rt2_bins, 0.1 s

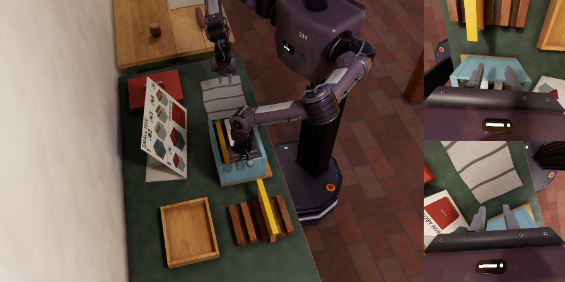R 280 -281 242, -1 0 -100, -67 74 1, 35. L 496 113 200, 0 0 -100, 89 -45 0, 42. Base. Camera 1013 791 1519, -30 -52 -80, -80 60 -9

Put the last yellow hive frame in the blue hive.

0 128 128 128 128 128 128 175 130 146 126 128 128 130 159 128 128 128
